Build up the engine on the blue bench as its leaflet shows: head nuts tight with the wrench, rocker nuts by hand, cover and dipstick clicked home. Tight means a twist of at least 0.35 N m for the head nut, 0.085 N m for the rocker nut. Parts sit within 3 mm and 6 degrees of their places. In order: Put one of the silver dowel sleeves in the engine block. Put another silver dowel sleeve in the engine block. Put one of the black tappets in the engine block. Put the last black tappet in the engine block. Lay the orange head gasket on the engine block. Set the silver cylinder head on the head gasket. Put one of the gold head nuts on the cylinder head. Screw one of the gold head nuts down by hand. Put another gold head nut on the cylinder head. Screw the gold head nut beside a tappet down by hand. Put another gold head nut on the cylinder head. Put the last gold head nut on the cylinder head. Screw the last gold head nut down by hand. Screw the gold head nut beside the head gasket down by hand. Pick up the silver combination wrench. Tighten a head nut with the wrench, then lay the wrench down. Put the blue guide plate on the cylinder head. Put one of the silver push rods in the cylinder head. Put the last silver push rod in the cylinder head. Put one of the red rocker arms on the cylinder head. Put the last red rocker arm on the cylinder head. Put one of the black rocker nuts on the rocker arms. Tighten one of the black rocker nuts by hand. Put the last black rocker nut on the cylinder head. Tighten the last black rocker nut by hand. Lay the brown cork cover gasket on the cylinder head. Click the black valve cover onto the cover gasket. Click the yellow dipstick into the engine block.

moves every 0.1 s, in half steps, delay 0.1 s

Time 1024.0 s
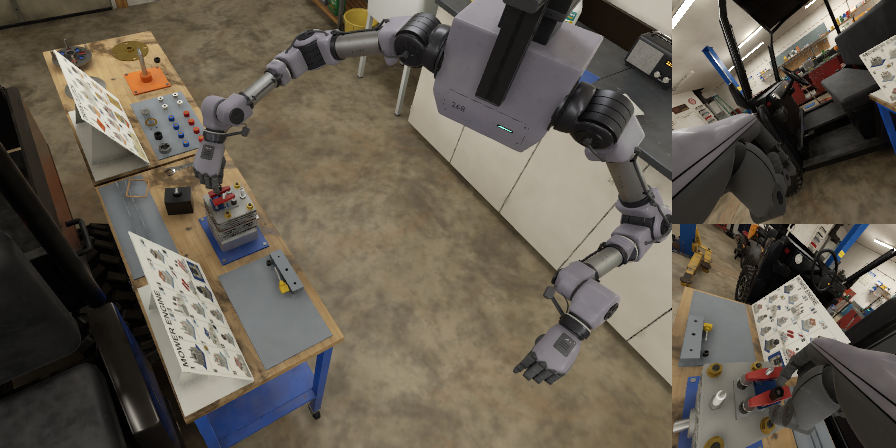C552 R436762481500600501487501401012t515527625i522566626m505543574r489540566l473537560e500688550 L627746343470594482561534572000t521456580i520453625m505456574r489460566l473463560e714710427

R502498498500466498500t500505500i500496500
Rt500506500i500495500
Ri500495500
R500500502500500500500t500503499i500497499
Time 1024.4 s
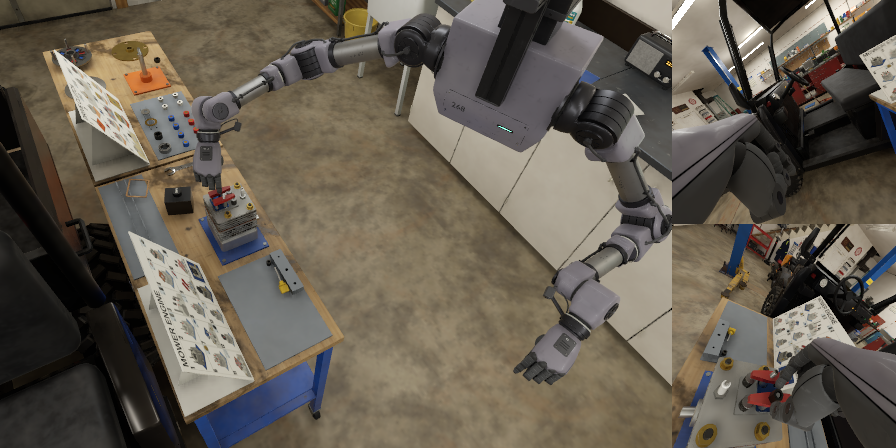C552 R436761480500600501508501400006t515532625i522562626m505544574r489540566l473537560e498692543 L627746343470594482561534572000t521456580i520453625m505456574r489460566l473463560e714710427

Rt500507498i499493498m500500499r500500498l500500498
Rt500502499i500498499m500500501r500499500l500501500
Rt501505499i500495499m500500499r500500499l500500499
Rt501509497i499491497m500500497r500500497l500500498
Rt501511497i499489496
Rm500500497r500500497l500500497
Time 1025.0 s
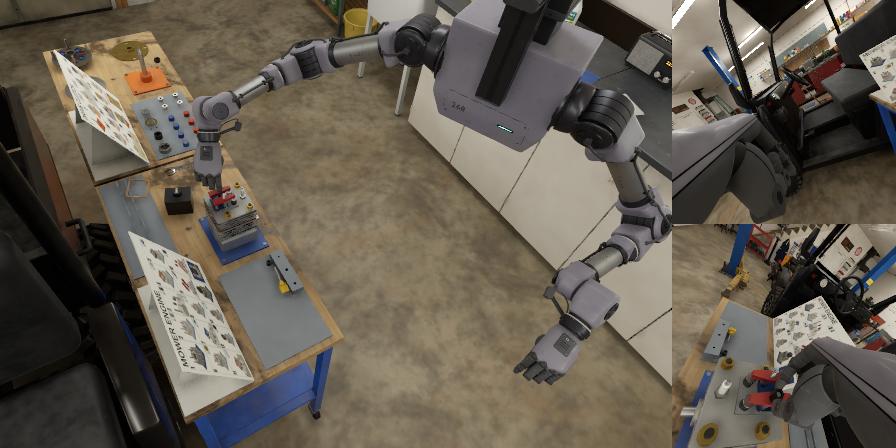C552 R436761480500600500508500400001t515535624i522560625m505544573r489540564l473538558e498691544 L627746343470594482561534572000t521456580i520453625m505456574r489460566l473463560e714710427

R498500500500508500500t502509497m500500497r500500497
R498500500500522500500m500500497l500500498
R498500502502538500500m500500497r500500497l500500498
R498502502502550500500
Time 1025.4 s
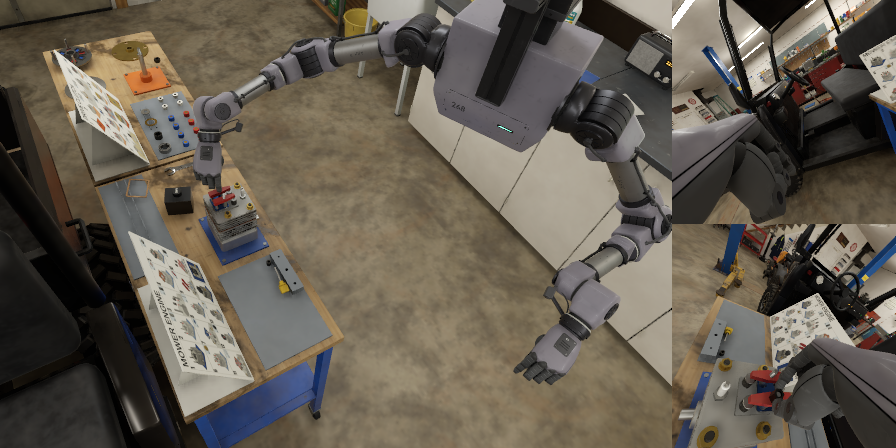C552 R436761480500600500501500400001t514535624i522559625m505544569r489540560l473538555e499690545 L627746343470594482561534572000t521456580i520453625m505456574r489460566l473463560e714710427

R498502502500556500500m500500497r500501497l500501498
R500502502498558502500
R500502502500558502500
R500502502500558500500m500501498r500501499l500501498
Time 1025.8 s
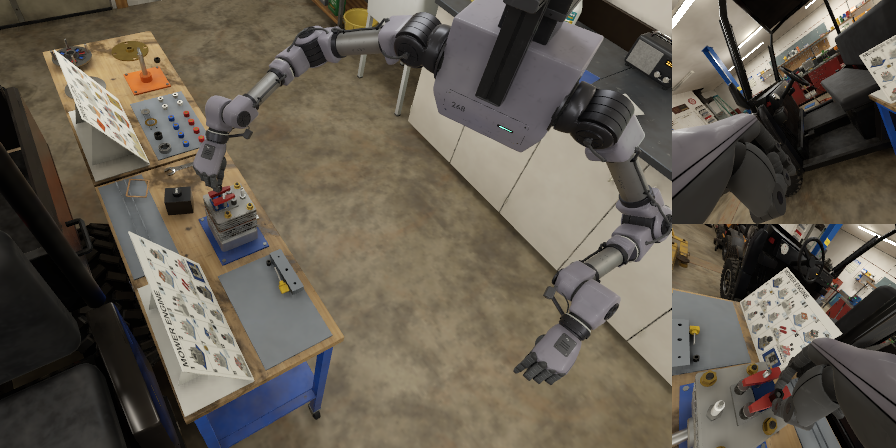C552 R436761480501600501463501407001t515535624i521559625m505544565r488541557l473538553e501686553 L627746343470594482561534572000t521456580i520453625m505456574r489460566l473463560e714710427

R500502502500558500500
R502502502500558502500
R502502502500558502500
R500502502500560502500
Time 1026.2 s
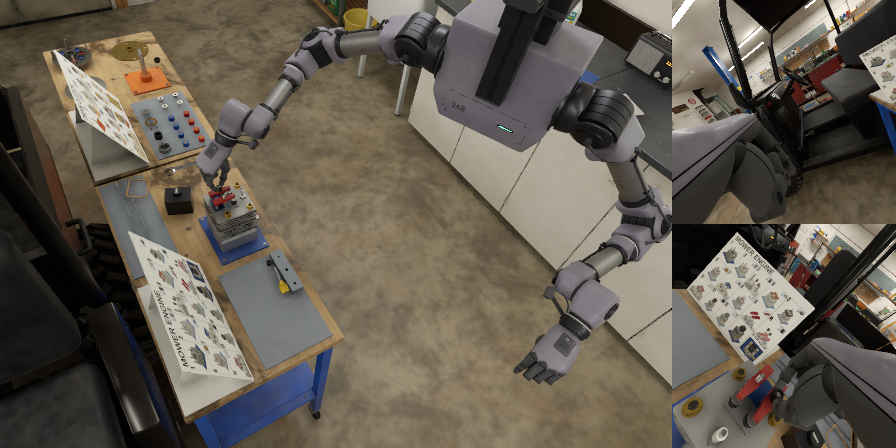C552 R436761481501600501429501429001t514535623i521559625m505545563r488542556l472539551e506690556 L627746343470594482561534572000t521456580i520453625m505456574r489460566l473463560e714710427

R500502502500560502500
R502502502500558500500
R502502502500560500500
R502502502500560500500
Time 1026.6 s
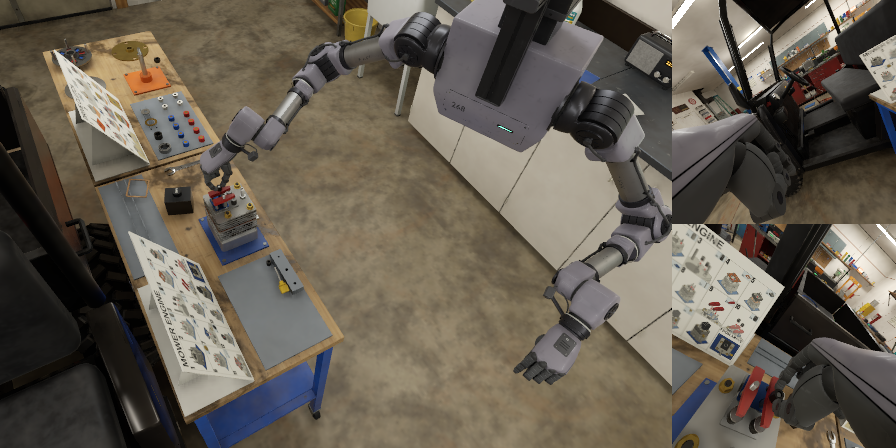C552 R436761481500600500407500464001t514535623i521558625m505545563r488542556l472539551e512700553 L627746343470594482561534572000t521456580i520453625m505456574r489460566l473463560e714710427

R502502502502558500500
R502502502502558500500
R502504500502558500500
R504502501502558500500
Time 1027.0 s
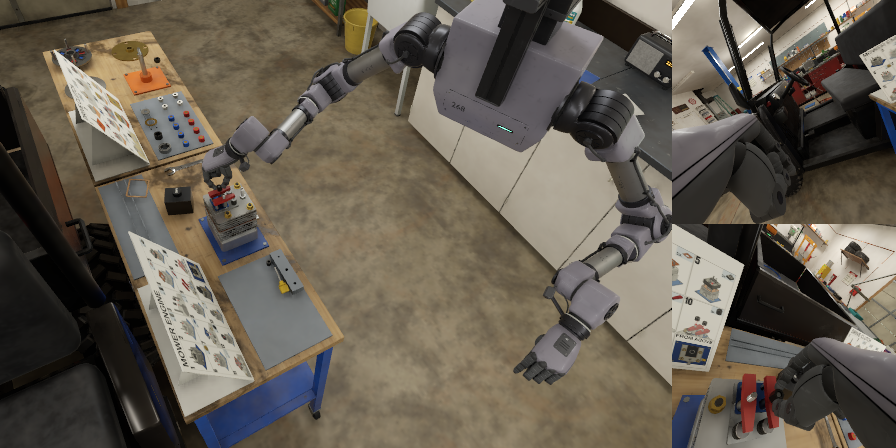C552 R437761481501600500400501505001t514535623i521558625m505545563r488542556l472539551e516712542 L627746343470594481561534572000t521456580i520453625m505456574r489460566l473463560e714710427

R504502501502550500500t503510497i499491497m500500499r500501499l500501500
R502504500502538500500
R502504500502522500500
R502502500502510500500
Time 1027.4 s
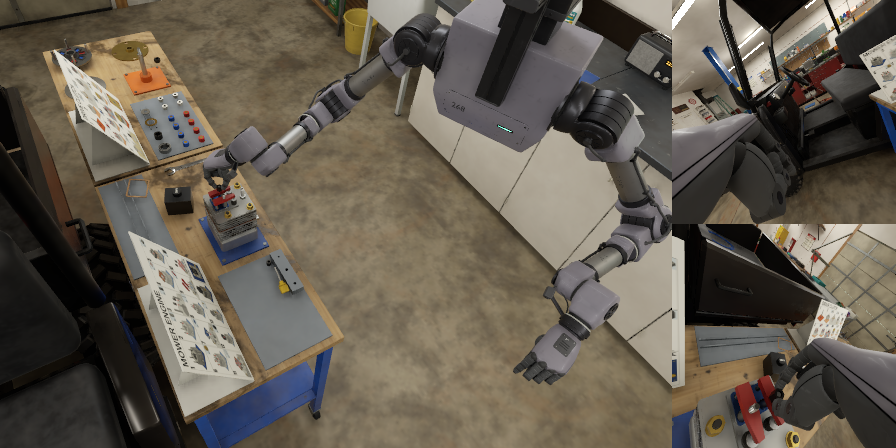C552 R437762481500600500408500539001t514535623i521559625m505545563r488543556l472540551e519719530 L627746343470594481561534572000t521456580i520453625m505456574r489460566l473463560e714710427

hold
hold
Rt502507499i499493498
Rt501502500i500498500
Rt500499500i500501500
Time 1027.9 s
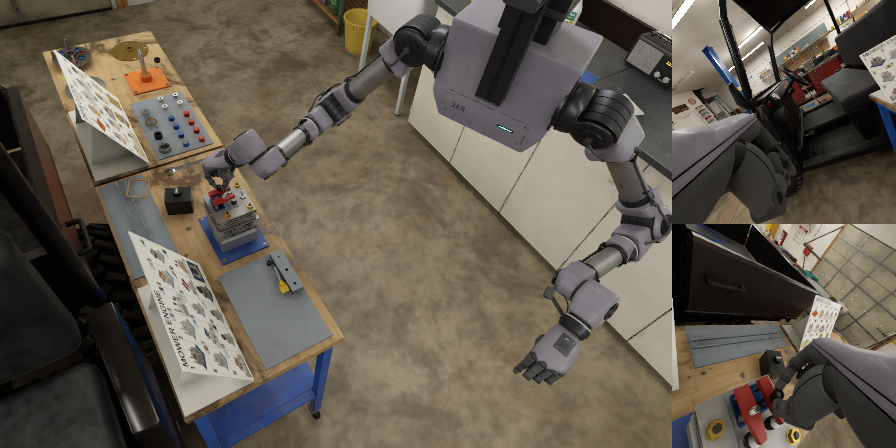C552 R437761481500600501410500543001t514535624i522559625m505545562r488543555l472540551e519720528 L627746343470594482561534572000t521456580i520453625m505456574r489460566l473463560e714710427

hold
Rt500499499i500501499
Rt500499500
Rt500496500i500503500
Rt500497500i500503500
hold
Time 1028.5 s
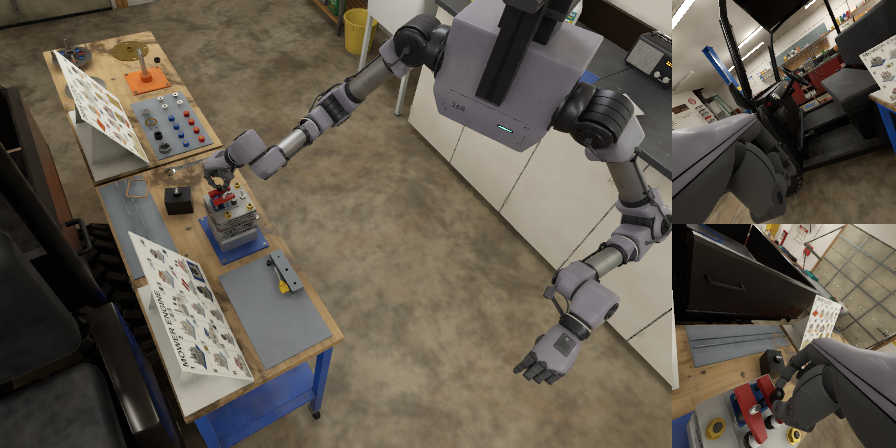C552 R437762481501600501410500543005t514533624i522562625m505545562r488543555l472540551e519720527 L627746343470594482561534572000t521456580i520453625m505456574r489460566l473463560e714710427

Rt501497500m500499505r500498504l500499503
R498500500500496500500t501497501i500501501m500498507r500497506l501498505
R498500500500478500500i500501501m500498508r500498508l501498506
R498500500500456500500m500500506l500499505
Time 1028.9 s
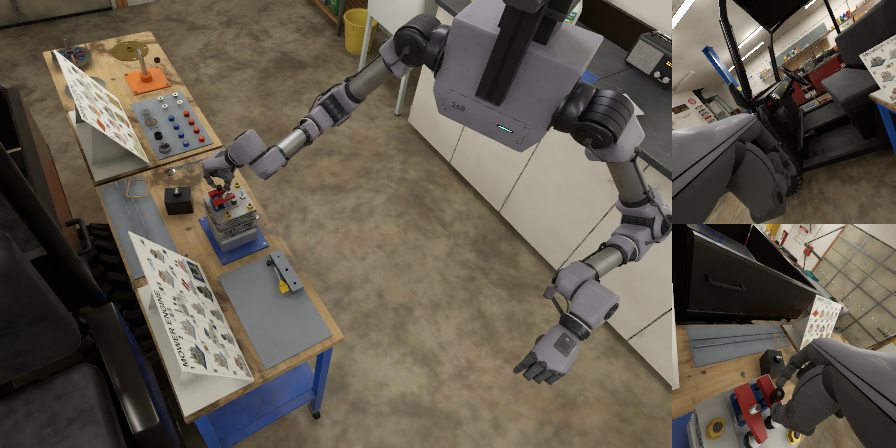C552 R437762481501600501410500543009t515529624i522564625m505543567r488541559l473539554e519720528 L627746343470594482561534572000t521456580i520453625m505456574r489460566l473463560e714710427

R497500503500438500500t500499500m500501505r500500504
R496500501498424500500r500500503l500500502
R496498501498416498500
R498498500498418498500
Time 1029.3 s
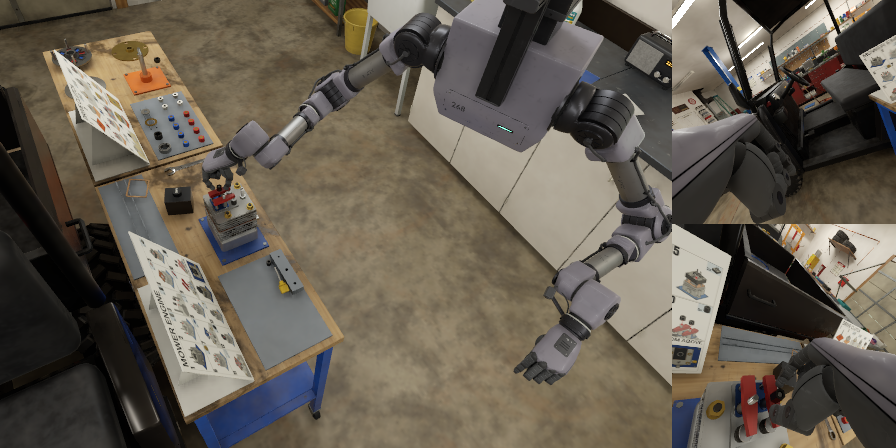C552 R437762481500600501400500503011t515528624i522565626m505543574r489540565l473538559e517712541 L627746343470594482561534572000t521456580i520453625m505456574r489460566l473463560e714710427

R498496498498416498500
R498498498498418498500
R498498498498416500500
R498498498498418500500
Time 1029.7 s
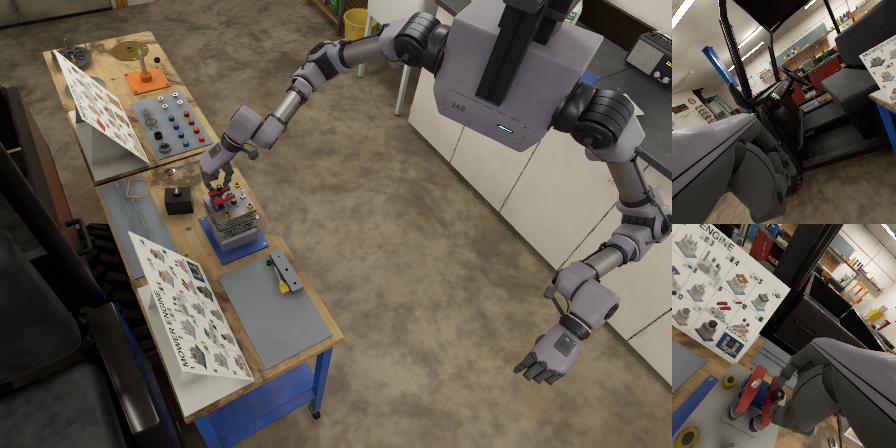C552 R436762481501600502415501447012t515527624i522565626m505544574r489540566l473538559e509696554 L627746343470594482561534572000t521456580i520453625m505456574r489460566l473463560e714710427

R496498499498422498500
R496498499498426498500
R498498498500422498500
R500496498500420498500
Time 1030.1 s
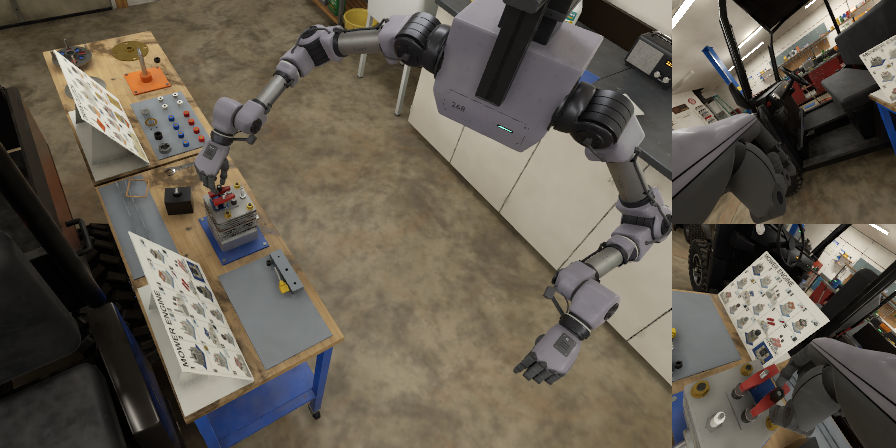C552 R436762481500600501456501410012t515527624i522565626m505544574r489540566l473538559e502686554 L627746343470594482561534572000t521456580i520453625m505456574r489460566l473463560e714710427

R501496496498430498500
R501496496498448498500t500501500i500499500
R502500498500470498500t500504500i499495500
Rt500505500
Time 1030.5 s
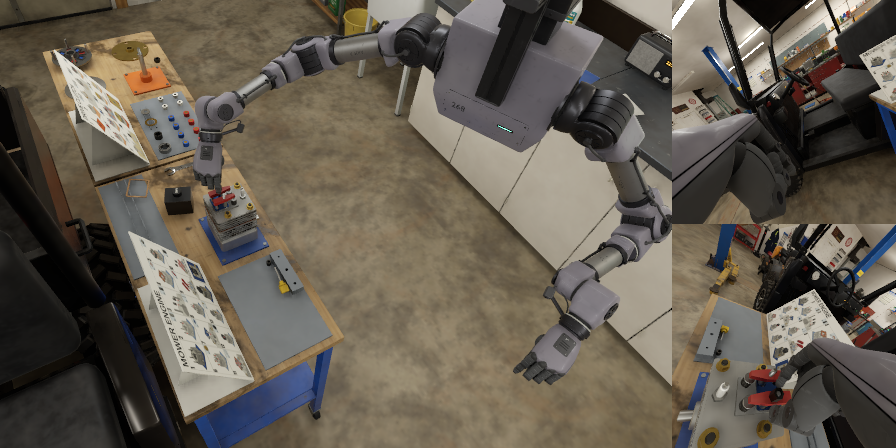C552 R436761480500600501503501400012t515527624i522565626m505544574r489540566l473538559e499691545 L627746343470594482561534572000t521456580i520453625m505456574r489460566l473463560e714710427

Ri499495500
Rt501500500i500498500
Rt501504499i500494498m500500499r500500499
R500500502500502500500t501508497i499490496m500500497r500500497l500500497
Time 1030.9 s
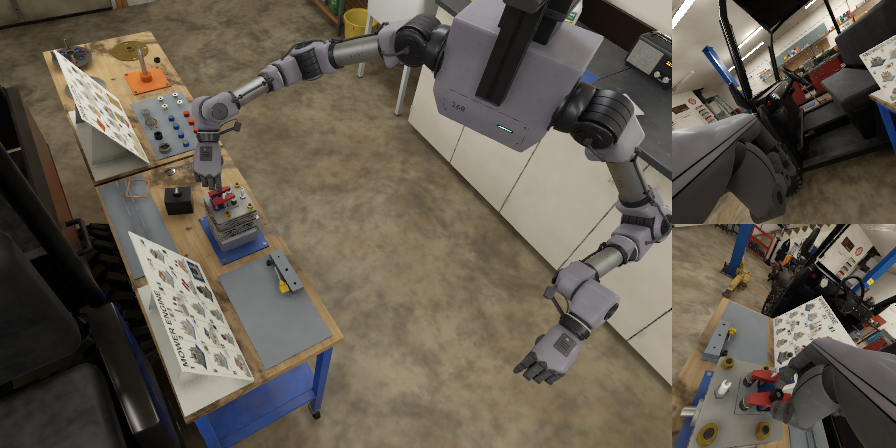C552 R436761480500600501508501400005t515531624i522560626m505544574r489540566l473538559e498692543 L627746343470594482561534572000t521456580i520453625m505456574r489460566l473463560e714710427

R500500502500512500500t501510497i499489496
R498500502500526500500t500505499i499493498m500500497r500500497
R498500502500540502500t501505499i499492497m500500497r500500497l500500498
R498500502500552502500t501506498i499490496m500500497l500500498
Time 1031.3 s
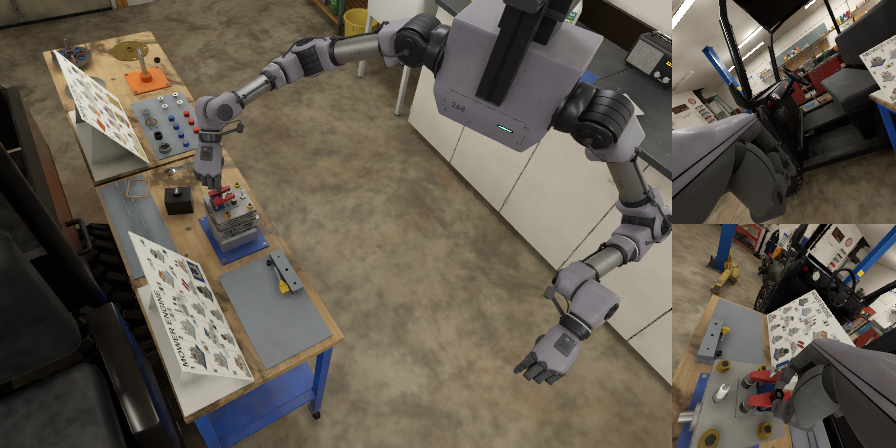C552 R436762480501600501496501400002t515534623i521559625m505544570r489540563l473538556e499691545 L627746343470594482561534572000t521456580i520453625m505456574r489460566l473463560e714710427

R499500504500556500500t502508498i499489496m500500497r500500497l500500498
R499500504500558500500m500500497r500501497l500501498
R498500502500558500500m500500497l500501498
R500502502500560502500t501507498m500500497r500501497l500501498
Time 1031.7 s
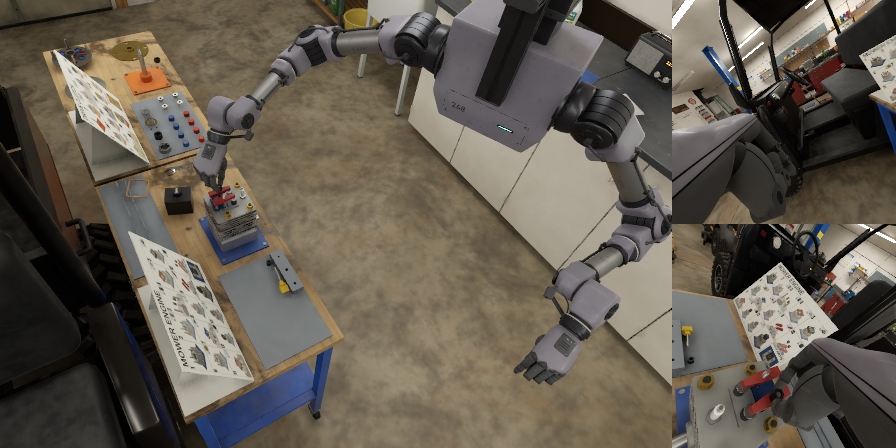C552 R436762481501600501458501409001t515535623i521559625m505544567r488541559l473538554e501686553 L627746343470594482561534572000t521456580i520453625m505456574r489460566l473463560e714710427

R500502502500560502500m500500497r500501498l500501498
R502502502500558502500
R500502502498558502500t501507498i499491497m500501498r500501499l500501499
R500502502498560502500r500501499
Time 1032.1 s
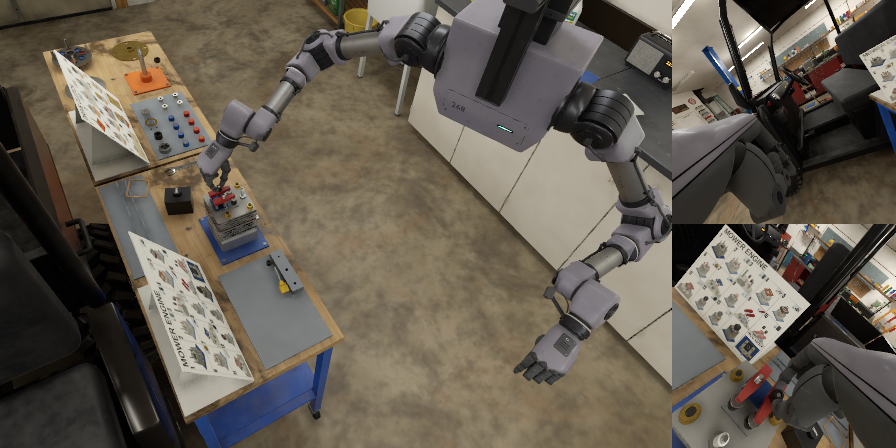C552 R436762481501600501425501434001t515534624i521558625m505544563r488542557l472540551e506691556 L627746343470594482561534572000t521456580i520453625m505456574r489460566l473463560e714710427

R502502502500560500500
R502502502502560500500t502507498
R502502502502558500500t502506498i499492497
R502502502500558502500i499493497
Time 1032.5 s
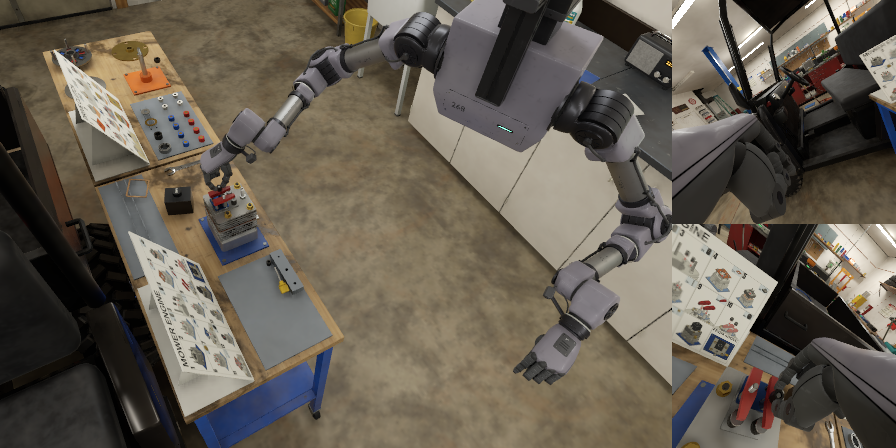C552 R436762481501600500404501471002t515534624i521558625m505545562r488543556l472540551e512701552 L627746343470594482561534572000t521456580i520453625m505456574r489460566l473463560e714710427

R502502502500558502500
R504502501502558500500t502508498i499492497
R504502499502558500500i499491497
R504502499502558500500t502508498i499490497
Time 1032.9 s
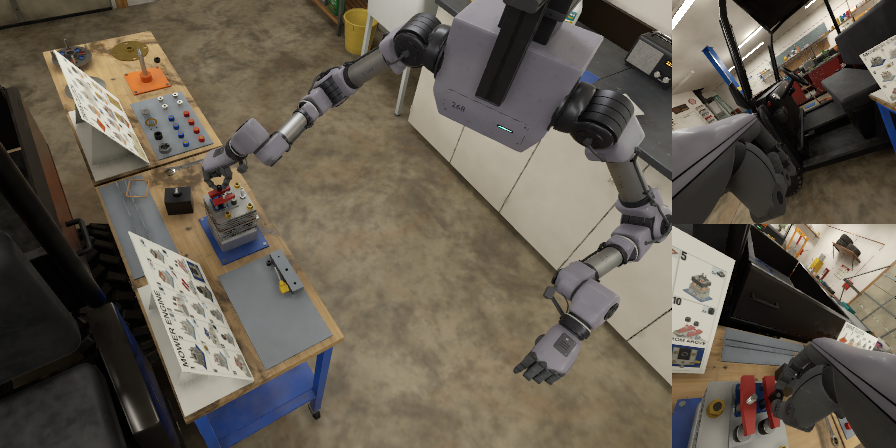C552 R437762481501600500401501512002t515534623i521558625m505545562r488543556l472540551e517712541 L627746343470594481561534572000t521456580i520453625m505456574r489460566l473463560e714710427

R502502500502548500500t502509498
R502502500502534500500t502508498
R502502502502520500500
Rt502506498i499492497
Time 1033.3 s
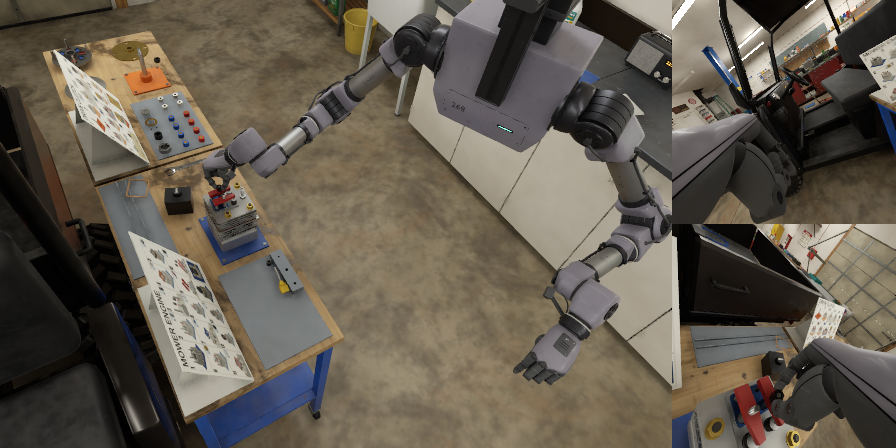C552 R437762481500600500409500542002t515534624i521558625m505545562r488543556l472540551e519719529 L627746343470594482561534572000t521456580i520453625m505456574r489460566l473463560e714710427

Rt502505499i500494498
Rt502504499m500500501r500500501
Rt501503499i500495498
Rt500502499i500498499
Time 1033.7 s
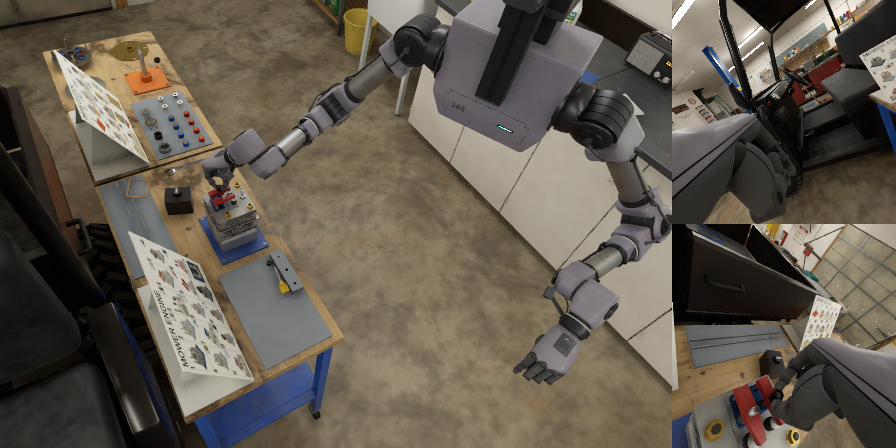C552 R437762481501600501410500543003t516534624i521558625m505545563r488543556l472540551e519719528 L627746343470594482561534572000t521456580i520453625m505456574r489460566l473463560e714710427

Rt499500500i500499500m500500499r500500499
Ri500501500m500500499r500500499
Rt500499500
Rt500499500i500501500
Rt500497500i500502500
Rt500496500i500504500
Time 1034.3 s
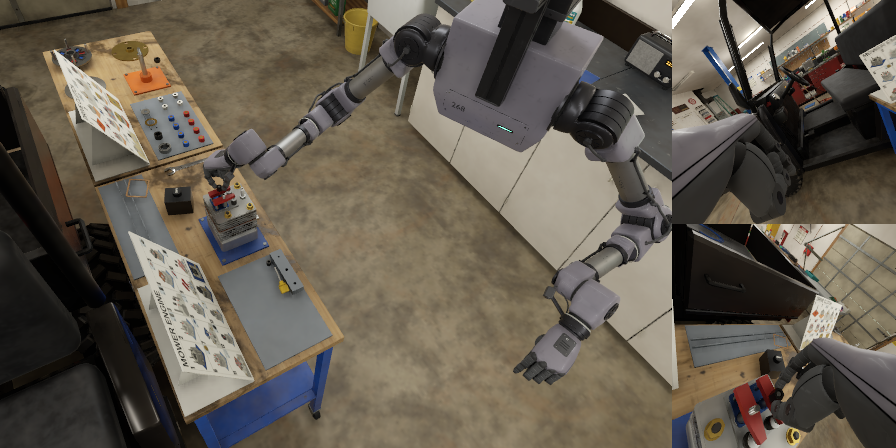C552 R437762481501600501410500543005t515532624i522560626m505545562r488543556l472540551e519720528 L627746343470594482561534572000t521456580i520453625m505456574r489460566l473463560e714710427

Rt500497500
R500500498i500503500m500499504r500499503l500499503
Rt500499500i500502500m500498507r500497506l500499504
R500500500500484500500t500499500m500499509r500498508l500499504
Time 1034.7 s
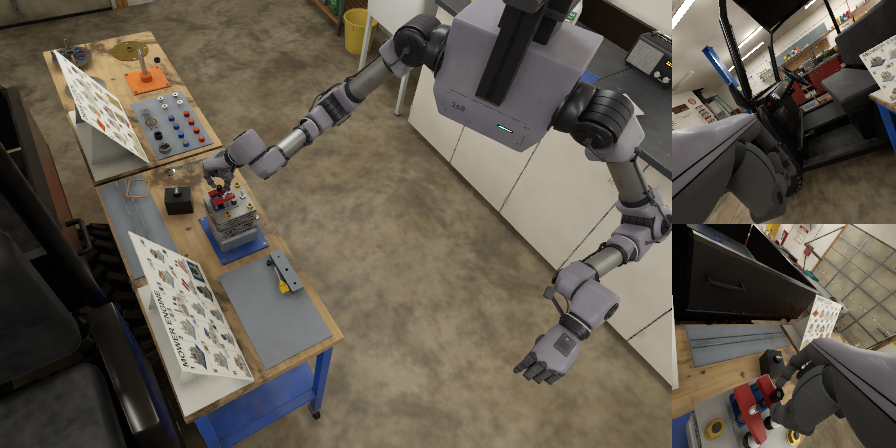C552 R437762481501600501410500543010t515529624i522564625m505544564r488542557l472539553e519720528 L627746343470594482561534572000t521456580i520453625m505456574r489460566l473463560e714710427

R498500500500464500500t500498501r500499506l500499504
R497500503498442500500m500501505r500500504l500499504
R496498501498426500500
R498498500498418500500m500500502r500500502l500499502
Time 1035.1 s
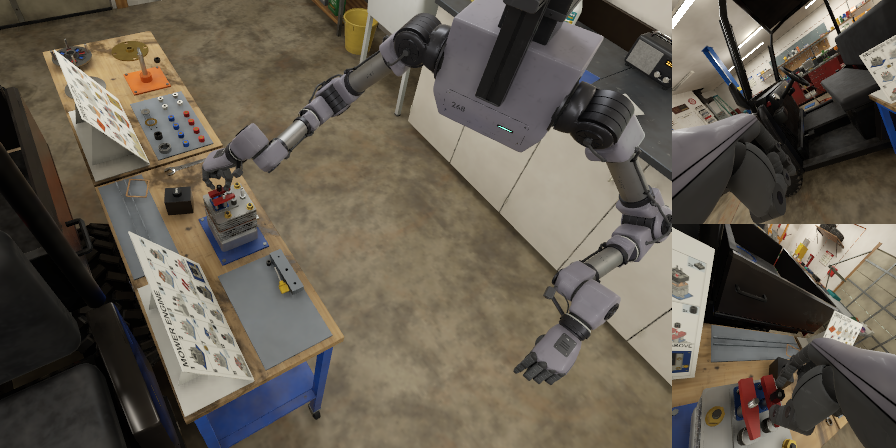C552 R437762481500600501401500514012t515527625i522565625m505544573r489540565l473538558e518716535 L627746343470594482561534572000t521456580i520453625m505456574r489460566l473463560e714710427

R498498498498418498500
R498498498498416498500
R498498498498416498500
R498498498498416498500
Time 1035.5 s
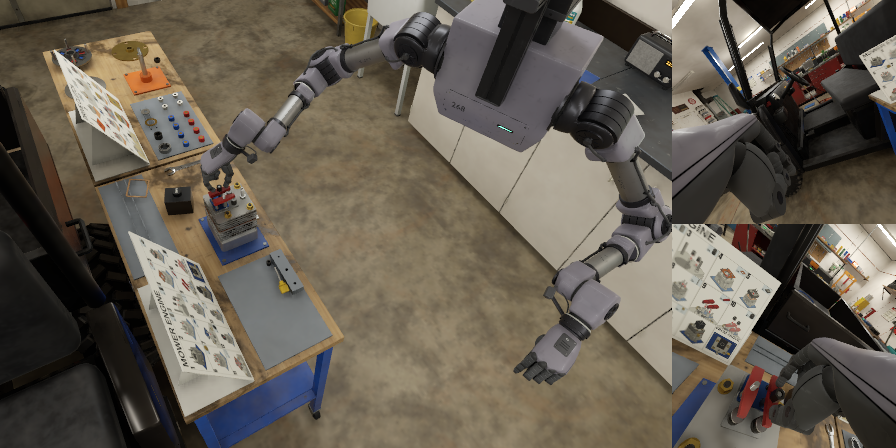C552 R436762481500600501410501457012t515527625i522565625m505543574r489540566l473537559e512701552 L627746343470594482561534572000t521456580i520453625m505456574r489460566l473463560e714710427

R498498498498418500500
R496498499498420500500
R496498501500422498500
R496498499500422498500
